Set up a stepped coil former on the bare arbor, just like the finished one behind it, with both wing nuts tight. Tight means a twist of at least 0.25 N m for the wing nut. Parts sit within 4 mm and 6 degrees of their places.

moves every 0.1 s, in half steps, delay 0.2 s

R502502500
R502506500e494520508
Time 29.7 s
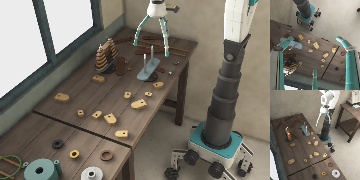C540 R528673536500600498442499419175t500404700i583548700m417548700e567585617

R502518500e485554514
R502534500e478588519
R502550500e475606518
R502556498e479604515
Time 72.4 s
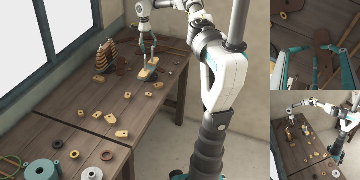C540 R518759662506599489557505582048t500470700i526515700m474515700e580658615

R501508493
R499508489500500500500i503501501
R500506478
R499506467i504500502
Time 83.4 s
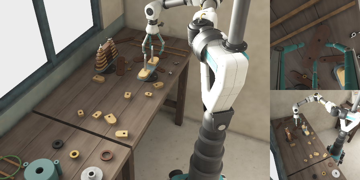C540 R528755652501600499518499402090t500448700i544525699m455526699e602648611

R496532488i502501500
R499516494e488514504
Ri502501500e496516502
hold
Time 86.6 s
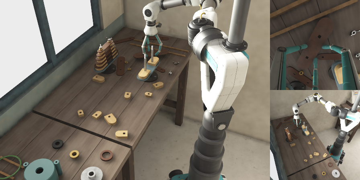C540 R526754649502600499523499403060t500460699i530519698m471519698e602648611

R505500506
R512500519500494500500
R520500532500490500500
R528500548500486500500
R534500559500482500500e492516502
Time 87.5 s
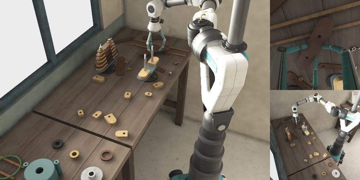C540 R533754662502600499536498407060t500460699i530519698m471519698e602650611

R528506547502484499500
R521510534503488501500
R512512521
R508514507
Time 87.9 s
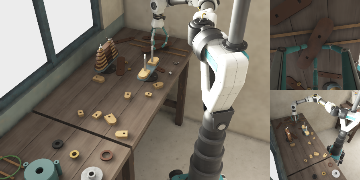C540 R538755673502600499546498411060t500460699i530519698m471519698e600653612

R502514499
R500514496
R498512496
R498508496500500500500t500504500m501497500
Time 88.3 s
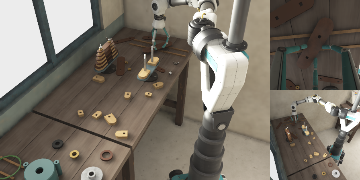C540 R540758675502600500547499412060t500460699i530519698m471519698e599654612

Rt500500501i503500500m497499500
Rt500493500i510504501m490504501
Rt500489500i515507501m485507501
Rt500489500
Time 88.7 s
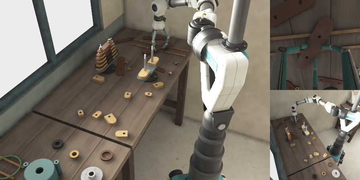C540 R539759675502600499547499412062t500460700i531519698m469519699e598654612

Rm494503500
hold
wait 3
R499510498
R498518501
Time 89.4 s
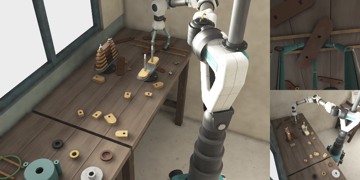C540 R539759675502600499547499412090t500448699i544526699m456526699e598654612

R498520501
R499514498
hold
hold
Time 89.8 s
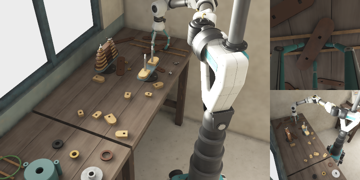C540 R539761676502600499547499412090t500448699i544526699m456526699e597656613

hold
Rt500506500i495497500m505497500
Rt500511500i491495500m509495500
Rt500504500i495497500m505497500
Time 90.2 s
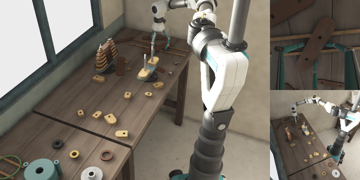C540 R539762676502600499547499412090t500448699i544526699m456526699e597656613

Ri499499500
Rt500501500i499499500m501499500
Rt500507499i493496499m507496499
Rt500508499i492495499m508495499
hold
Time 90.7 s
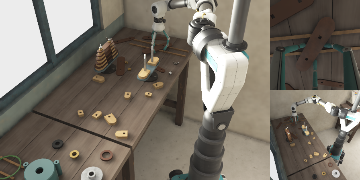C540 R539762676502600499547499412077t500454700i538523700m462523700e597656613

R501496497i496495499m504495499
R501488497i497495500m503495500
R501478497i498494500m502495500
R501468497
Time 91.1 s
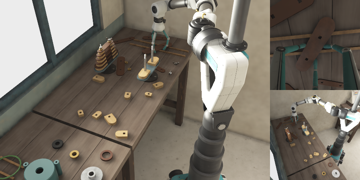C540 R539762676502600499547499412071t500455699i534522699m466522699e597656613

R500460496
R500456496m502494499e496494502
R498462496e493500504
hold
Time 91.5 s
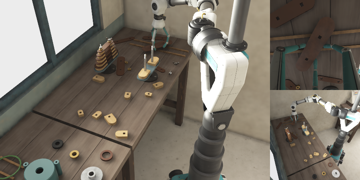C540 R539756676502600500548499412072t500455699i535521700m466522699e598653612

R498490496
hold
Ri499495499m501494499
R501500497
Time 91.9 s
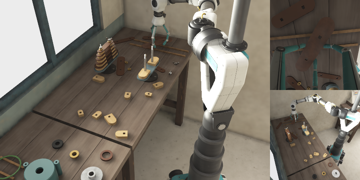C540 R539752676502600499547499412071t500454699i535521700m466521699e599652612

R501496493
R500486487500498500500
R499464462500492500500
R499434434500484500500
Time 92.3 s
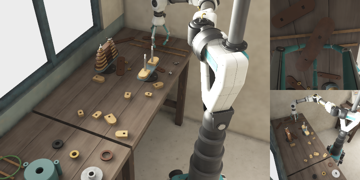C540 R539752675502600499547499412072t500454699i535521699m465521699e600652612

R497408399500478500500e557458476
R494390371500472500500e568450466
R494386353500468500500e567454465
R494384347500466500500e560452464
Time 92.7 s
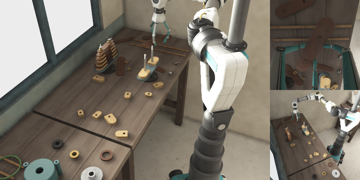C540 R539740663502600500556499417072t500454699i535521699m465520699e607646609

R492394348500464500500e548460467
R491406351498464501500e537466471
R489430351497464499500e527478478
R489460351497466499500e515486486
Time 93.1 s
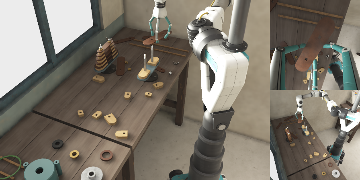C540 R538719636501600502572501431072t500454699i535521699m465520699e621637602

R487484357499468498500e513496494
R489494369500470500500e504502498
R490500398498476501500
R494510434497486499500
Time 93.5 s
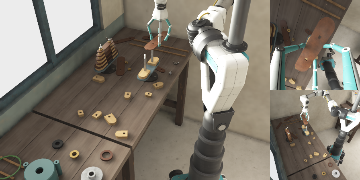C540 R536712611501600503585501448072t500454699i535521699m465520699e625633598

R497514466497492499500
R497512486
hold
hold
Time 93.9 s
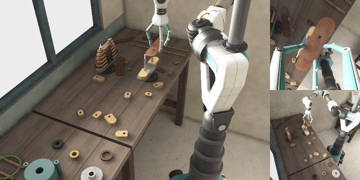C540 R535713600501600503590500456072t500454699i535521699m465520699e625633598

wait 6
R499500498
hold
hold
R495502498
R487504497
R471506496
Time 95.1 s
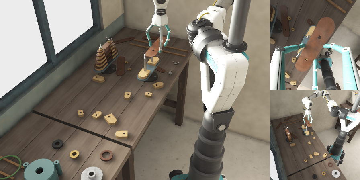C540 R535714600501600502590500456072t500454699i535521699m465520699e625633598

R457508494
R450508494
R450510494
R462508494
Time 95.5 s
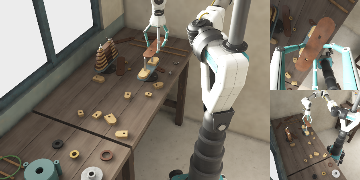C540 R531714599501600502590500456072t500454699i535521699m465520699e620633601

R475506495
hold
hold
hold
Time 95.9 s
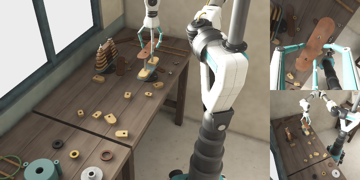C540 R523716599501600502590500456072t500454699i535521699m465520699e613633605

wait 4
R501502497
R502504495e496508502
R502508495499498498500e496510504
R502514495
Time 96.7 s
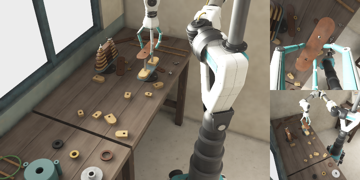C540 R523716598501600502590500456072t500454699i535521699m465520699e612633605

R501518497
R499520498
R499522498
R499526498
